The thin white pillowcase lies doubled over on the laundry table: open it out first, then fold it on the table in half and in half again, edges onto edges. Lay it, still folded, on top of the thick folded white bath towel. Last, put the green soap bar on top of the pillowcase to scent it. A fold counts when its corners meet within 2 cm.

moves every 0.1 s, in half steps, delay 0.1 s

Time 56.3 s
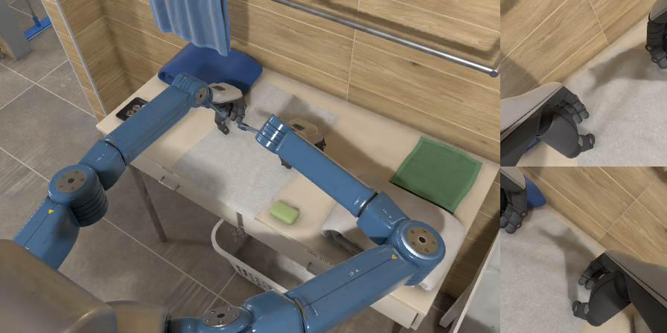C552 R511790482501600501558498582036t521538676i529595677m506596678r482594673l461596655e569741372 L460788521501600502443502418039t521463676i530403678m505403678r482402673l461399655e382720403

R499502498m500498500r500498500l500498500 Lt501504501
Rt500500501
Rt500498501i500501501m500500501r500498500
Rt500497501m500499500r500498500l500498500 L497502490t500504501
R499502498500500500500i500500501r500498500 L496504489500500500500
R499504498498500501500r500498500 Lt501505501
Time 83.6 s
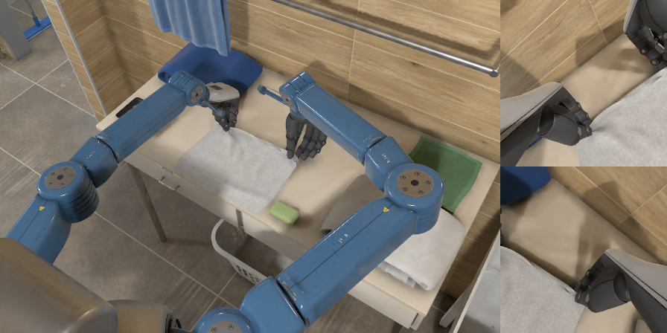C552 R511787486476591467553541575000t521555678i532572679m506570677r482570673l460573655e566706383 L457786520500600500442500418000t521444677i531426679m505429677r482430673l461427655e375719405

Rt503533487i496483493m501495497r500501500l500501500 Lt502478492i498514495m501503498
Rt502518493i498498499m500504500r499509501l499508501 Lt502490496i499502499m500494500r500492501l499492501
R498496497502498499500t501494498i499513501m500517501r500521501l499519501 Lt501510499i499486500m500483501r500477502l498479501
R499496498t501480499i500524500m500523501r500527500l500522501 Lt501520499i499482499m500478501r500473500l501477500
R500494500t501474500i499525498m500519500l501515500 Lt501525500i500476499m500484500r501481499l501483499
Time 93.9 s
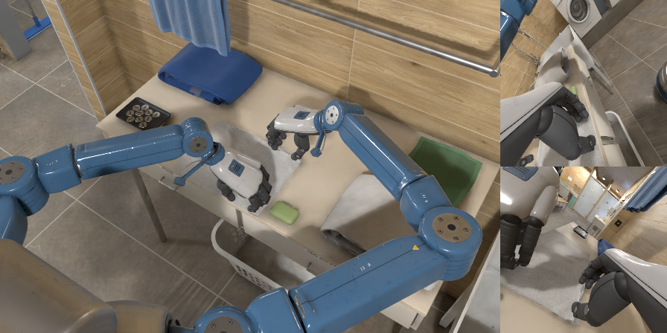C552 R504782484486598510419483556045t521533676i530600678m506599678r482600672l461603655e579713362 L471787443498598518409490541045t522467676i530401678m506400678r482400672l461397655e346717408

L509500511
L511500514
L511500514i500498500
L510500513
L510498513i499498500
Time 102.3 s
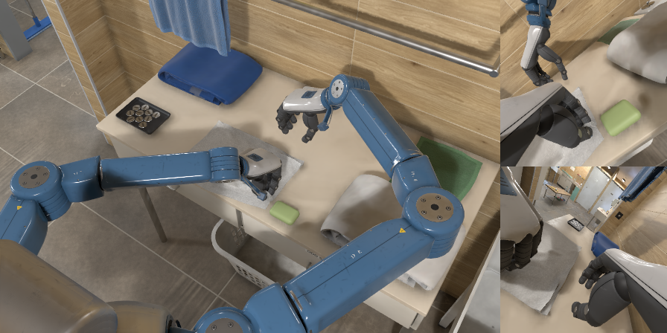C552 R513777497493600505419491558045t521533676i530600678m506599678r482600672l461603655e573711373 L488788451501600501439501421002t521446677i530422678m506423678r482423673l461417655e358721407

L498502497t500492499i500506500m500505500r500505500l500504500
Lt500496499i500503499m500501500r500505500l500505500
Lt501484495i499509496m500504498l500507500
Lt503472490i499515494m501508496
Lt504465486i498520492m501510495
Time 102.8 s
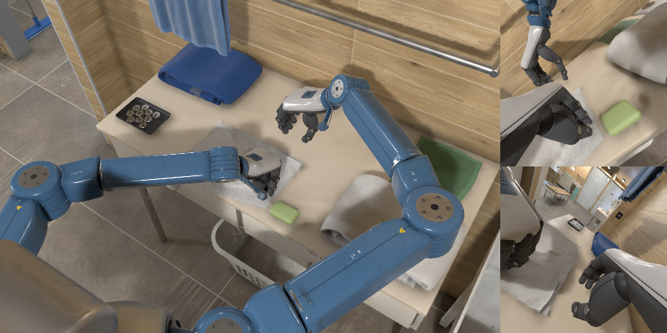C552 R513777497493600505419491557045t521533676i530600678m506599678r482600672l461603655e573711373 L488788451501600501439501421000t521444678i530423679m505427678r482430673l461425655e358721407

hold
hold
hold
L498484497
L494470494500502500500
L489458490
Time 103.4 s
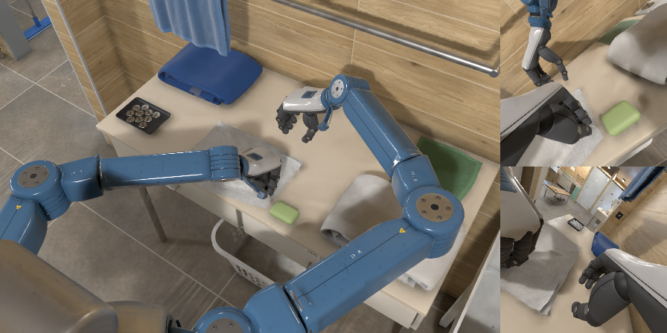C552 R513778497493600505419491558045t521533676i530600678m506599678r482600672l461603655e573712373 L488785450501600501438501421000t521442678i530423679m506427678r482430673l461427655e357720408

L485452486
L478454478
L472462472e478480502
L471472471e478480502
L476480475
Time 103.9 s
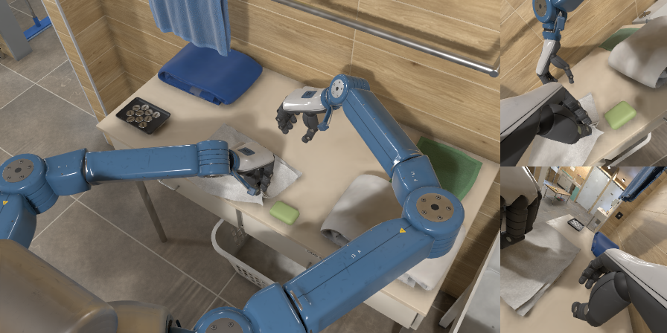C552 R513777497493600505419491557045t521533676i530600678m506599678r482600672l461603655e573712373 L482774445501600501438502421000t521442678i530423679m506427678r482430673l461427655e350714408

L486490485
L494494494
hold
hold
hold
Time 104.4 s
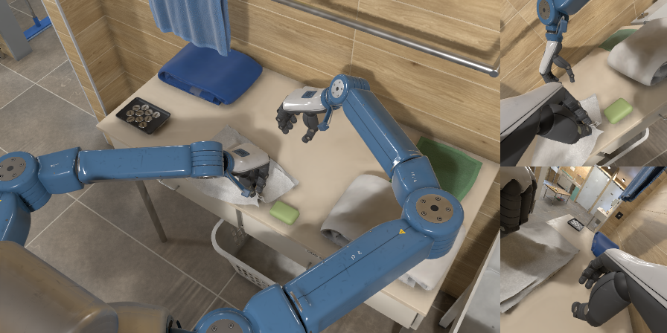C552 R513777497493600505419491558045t521533676i530600678m506599678r482600672l461603655e573712373 L480773443501600501438501422000t521442678i530423679m506427678r482430673l461427655e349713408

hold
hold
L485500483
L473502470
L464506463
L463510461499500503500
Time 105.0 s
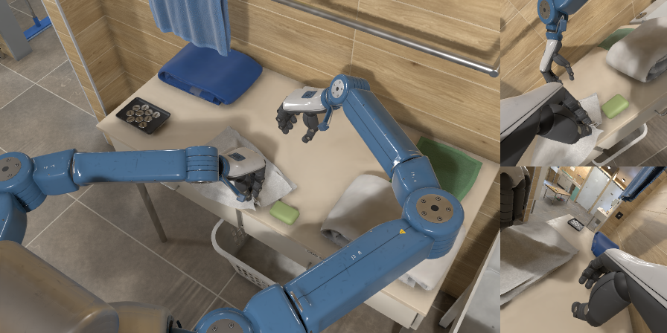C552 R513777497493600505419491558045t521533676i530600678m506599678r482600672l461603655e573712373 L476774438501600501438502422000t521442678i530423679m506427678r482430673l461427655e343714408

L467520464
L474530469
L482538478498500501500e490520499
L488536484e497518499
L491520489
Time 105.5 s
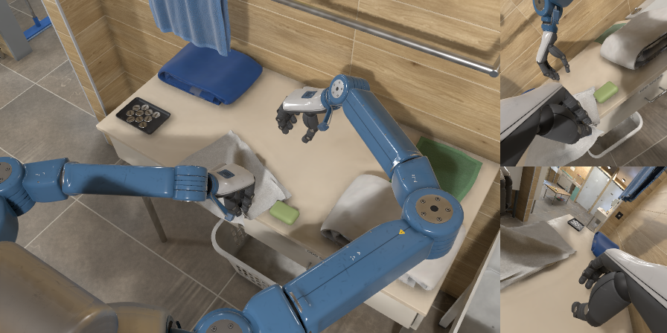C552 R513777497493600505419491558045t521533676i530600678m506599678r482600672l461603655e573713373 L470783431500600501438501421000t521442678i530423679m506427678r482430673l461427655e338718408

hold
hold
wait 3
L499498498
L500498500
hold
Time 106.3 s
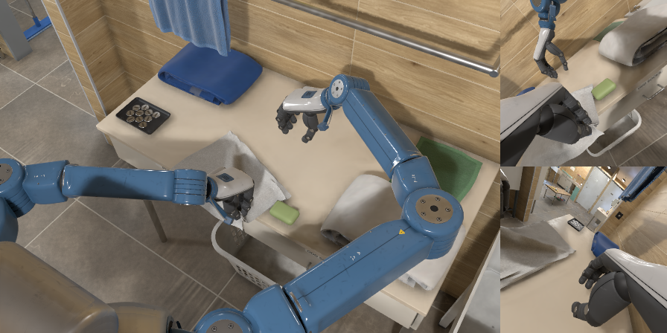C552 R513777497493600505419491557045t521533676i530600678m506599678r482600672l461603655e573713373 L469784431500600500438500422000t521442678i530423679m506427678r482430673l461427655e338718408

hold
hold
Lt503472489i499517494m500506497r500497500l500498501
Lt502492495i500500498m500493499r499486501l498488502
Lt500517500i500486500m500480501r500478501l499476501
Lt500527500i500481499m500474501r501478500l500473500
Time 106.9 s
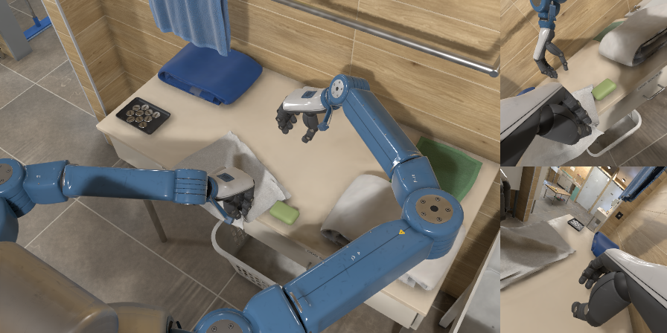C552 R513777497493600505419491558045t521533676i530600678m506599678r482600672l461603655e573713373 L469784431500600500438500422002t521442676i530419679m505419678r481417673l459415657e338718408

Lt500528501i500482500m500481500r501487499l502483498
Lt500513500i500489499r500490499l501492499
Lt500502499
Lr500496500l500499500
Lt500499500
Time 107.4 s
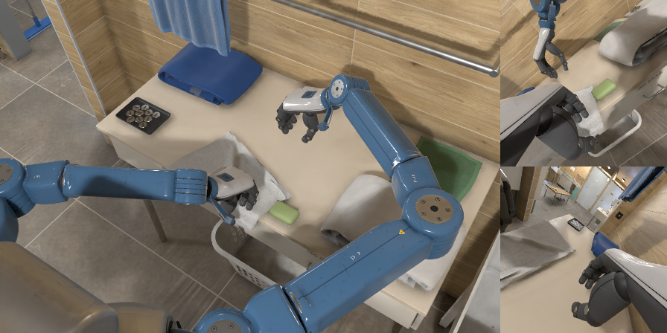C552 R513777497493600505419491558045t521533676i530600678m506599678r482600672l461603655e573713373 L469784431500600500438500422045t521467676i530400678m505401678r482400672l461397655e338718408

hold
hold
hold
hold
hold
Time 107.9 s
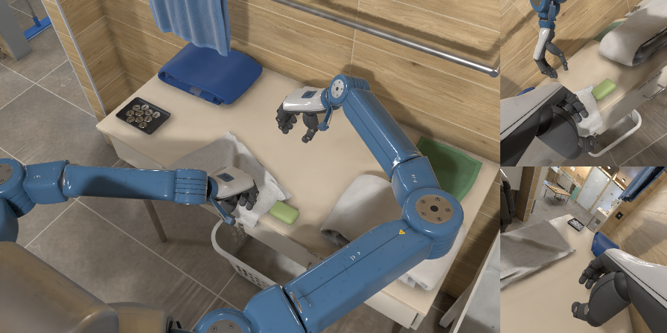C552 R513777497493600505419491558045t521533676i530600678m506599678r482600672l461603655e573713373 L469784431500600500438500422046t521467677i530400678m505400678r482400672l461397655e338718408

hold
hold
L496492498
L493484500
L492476502
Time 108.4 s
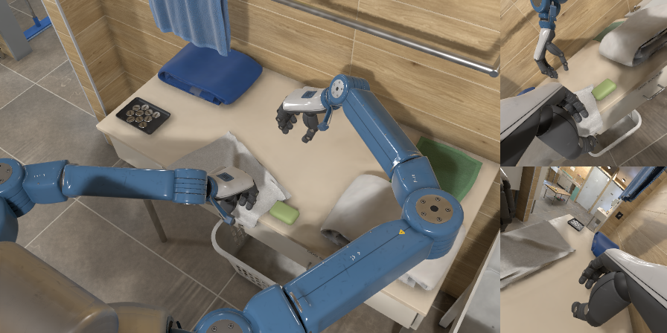C552 R513777497493600505419491558045t521533676i530600678m506599678r482600672l461603655e573713373 L469782432500600500438500422046t521467677i530400678m505400678r482400672l461397655e337717408

L492474502
L492474502
L492474502
L494480501
hold
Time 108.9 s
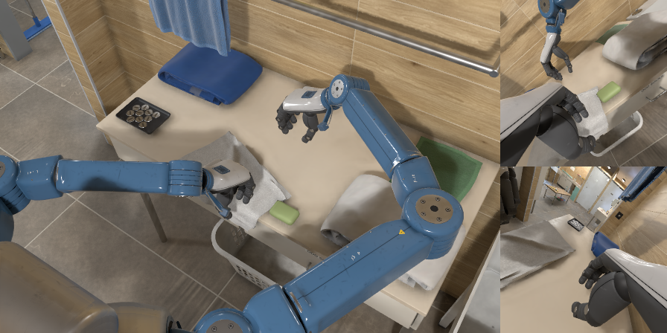C552 R513777497493600505419491558045t521533676i530600678m506599678r482600672l461603655e573713373 L467776433500600500438500422046t521467677i530400678m505400678r482400672l461397655e335714408

L498496497
hold
hold
hold
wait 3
Re494490510 L515500482502500499500
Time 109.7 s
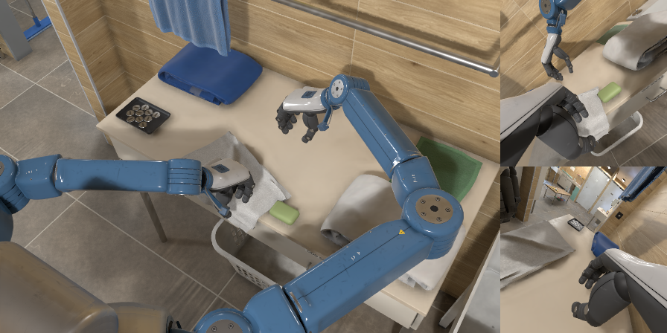C552 R513777497493600505419491558045t521533676i530600678m506599678r482600672l461603655e573713373 L467776433500600500438500422046t521467677i530400678m505400678r482400672l461397655e335714408

L531502463504500495500
L544504448506500494500
R500500496 L548506441507500496500
L551504441507500496500
L548504444506500494500e549510501
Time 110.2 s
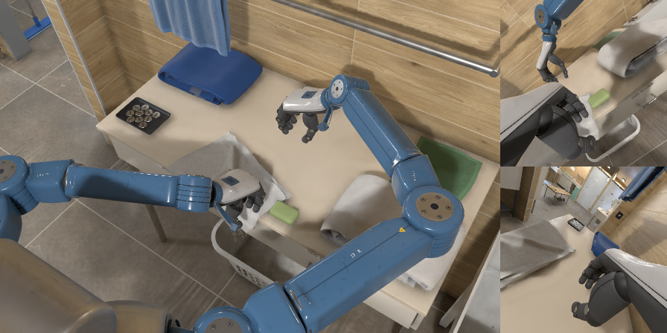C552 R513777497493600505419491558045t521533676i530600678m506599678r482600672l461603655e573711373 L478777422503600504438506421046t521467677i530400678m505400678r482400672l461397655e346717408

L541504452506500494500
L531502463505502497500
L517500478
L502498492
hold
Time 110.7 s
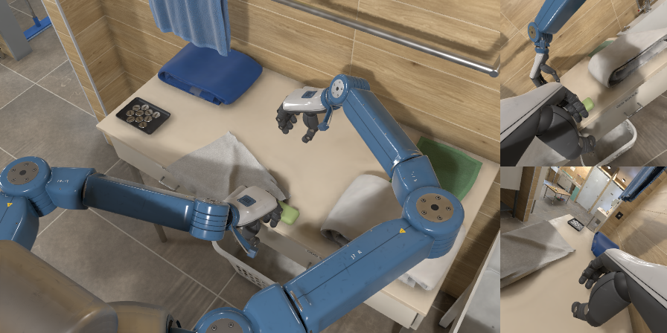C552 R513777497493600505419491557045t521533676i530600678m506599678r482600672l461603655e573712373 L487779413506599508438510422046t521467677i530400678m505400678r482400672l461397655e353717408

hold
L503486505508498493500
L508472514515496486500
L511466519520496483500
L511466522522496482500e496530498
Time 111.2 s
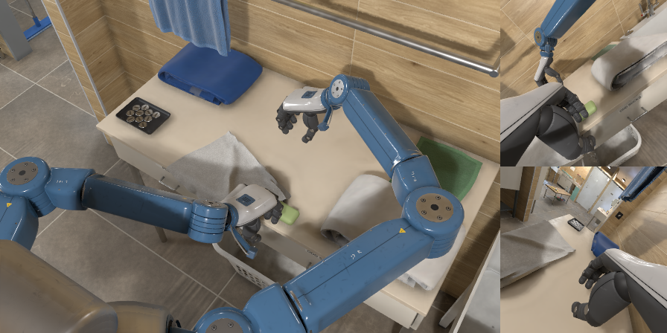C552 R513777497493600505419491558045t521533676i530600678m506599678r482600672l461603655e573712373 L488775416513598516440520422046t521467677i530400678m505400678r482400672l461397655e352718408

L510468517521496485500e493552497
L506474515518496487500
L504486507511498491500
hold
hold
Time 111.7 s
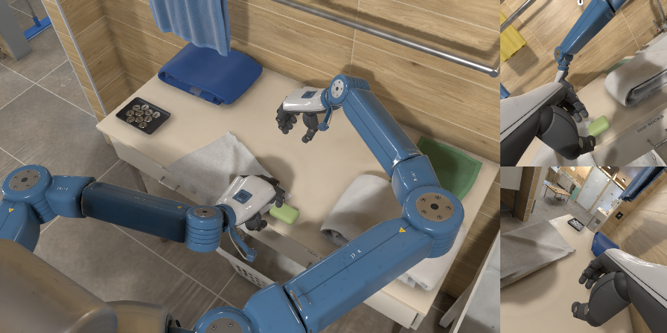C552 R513777497493600505419491557045t521533676i530600678m506599678r482600672l461603655e573711373 L491769421523593530446538425046t521467677i530400678m505400678r482400672l461397655e351725407

hold
R488498479 L472502503494500506500
R475500459501500502500 L445504509487502510500
R466500443505500504500 L422506514482504513500e434484500
R461500435506500506500 L409508515479504515500e426476497
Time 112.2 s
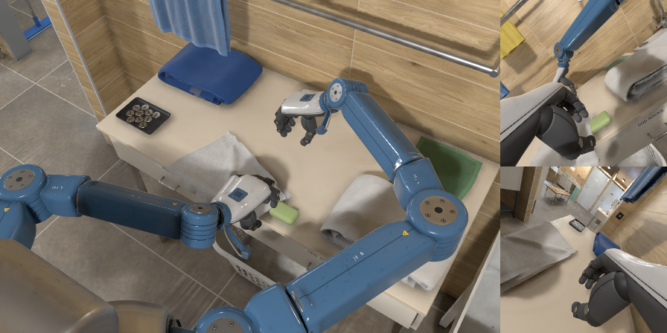C552 R510778491492599506419490558045t521533676i530600678m506599678r482600672l461603655e576712367 L483770422518595524443530424046t521467677i530400678m505400678r482400672l461397655e342723408

R460502429504500507500 L409516515478502518500e430482495
R458504430501498506500 L418522511478502518500e443486494
R458504430501498506500 L435520508480502514500
R458506430501500506500 L452516505487502510500
R460504429 L474506499494500506500
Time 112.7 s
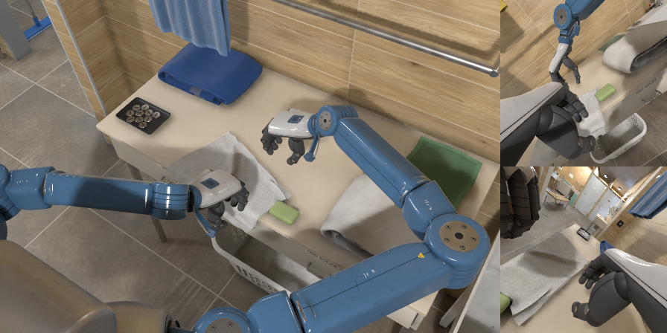C552 R499779473487599510419484557045t521533676i530600678m506599678r482600672l461603655e582713353 L462776425505600506439508421046t521467677i530400678m505400678r482400672l461397655e326720406

R461504430 L491500496
R465512442
R473524455
R483530475
R495526491
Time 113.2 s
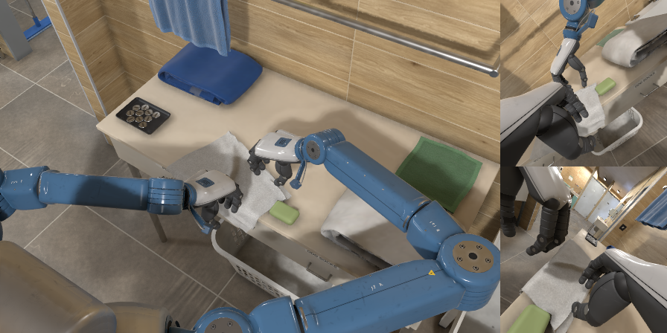C552 R490784458486599510420483557045t521533676i530600678m506599678r482600672l461603655e585714346 L460776424504600505439506421046t521467677i530400678m505400678r482400672l461397655e326720406

R499514498
hold
R498496497
hold
hold
hold
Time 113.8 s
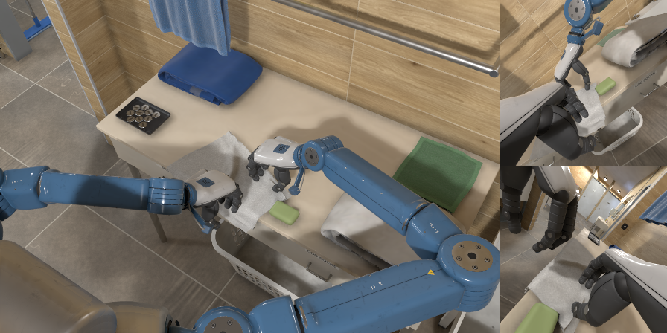C552 R490787458486599510420483557045t521533676i530600678m506599678r482600672l461603655e585714347 L460776424503600505439506421046t521467677i530400678m505400678r482400672l461397655e326720406

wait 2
R499498498
R499500498
R498502497
R496502498
R496502498
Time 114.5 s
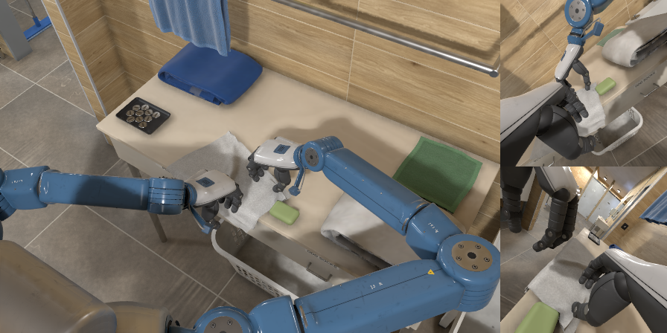C552 R490788458486599510420483557045t521533676i530600678m506599678r482600672l461603655e585714347 L460776424503600505439506421046t521467677i530400678m505400678r482400672l461397655e326720406

R499502498
R499496498
hold
Rt500499501
R498498497
hold
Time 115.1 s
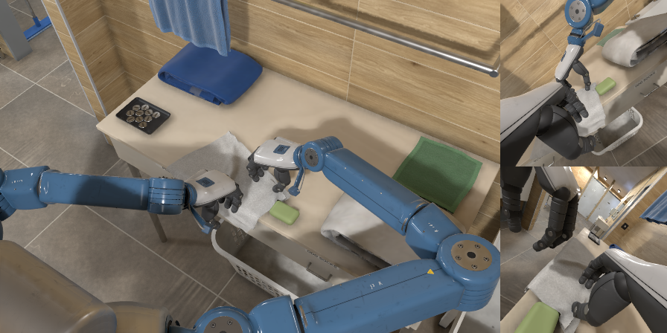C552 R490788458486599510420483557045t521534677i530600678m506599678r482600672l461603655e584714347 L460776424503600505439506421046t521467677i530400678m505400678r482400672l461397655e326720406

hold
R501498506
R503498512t500499500
R504498514
R502498515t499499499
R503498517
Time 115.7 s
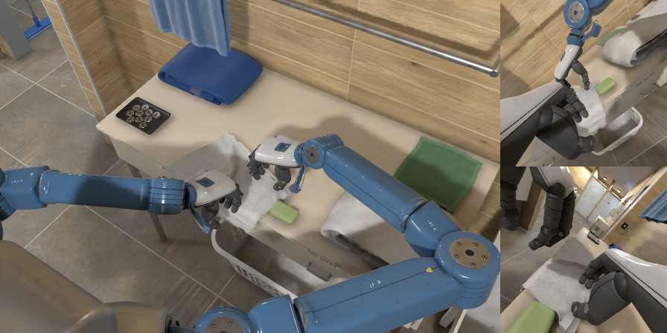C552 R491788461486599510420483557045t522533677i530600678m506599678r482600672l461603655e584714349 L460776424503600505439506421046t521467677i530400678m505400678r482400672l461397655e326720406

R505498516
R504496514
R504496514
R502496515
R502498515t500501501
